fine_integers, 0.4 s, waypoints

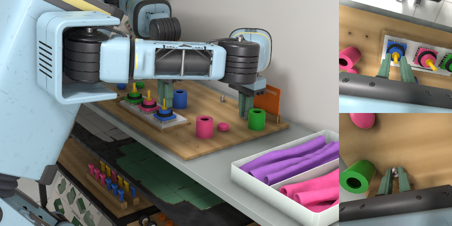R 604 -183 29, 1 0 -100, 0 100 0, 14. L 383 -82 83, 1 0 -100, 1 100 0, 21. Base. Camera -385 -1217 612, 52 76 -38, 82 -57 0
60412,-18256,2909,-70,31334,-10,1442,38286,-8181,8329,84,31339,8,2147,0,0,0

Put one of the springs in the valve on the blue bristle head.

59588,-17689,4909,-58,31400,135,957,38595,-5967,12329,206,31325,-140,3274,0,-11,0
